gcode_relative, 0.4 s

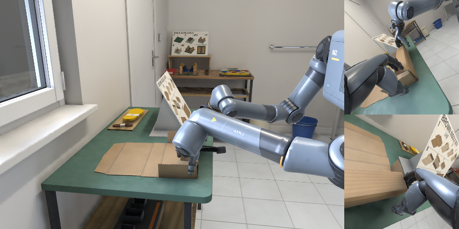R 578 -198 52, 1 0 -100, 80 -60 0, 62, tips 17 8 123, 27 86 125, 6 86 124, -16 85 121. L 586 112 68, 5 -29 -95, -17 94 -30, 57, tips 18 -22 124, 28 -91 125, 6 -99 124, -17 -96 121. Base. Camera 514 920 489, 15 -94 -29, -99 -16 -1

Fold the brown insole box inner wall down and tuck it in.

T1 G91 G1 X-20.9 Y25.3 Z1.9 A0.1 B0.1 C-1.7 S61.4
T1 M100 (index) 0.3 -1.3 1.2
T1 M100 (middle) 0.0 -1.2 0.2
T2 G91 G1 X-14.7 Y23.3 Z-0.6 A0.0 B-0.2 C-1.2 S68.1
T2 M100 (index) 0.9 -1.7 0.2
T2 M100 (middle) 0.0 4.3 0.3
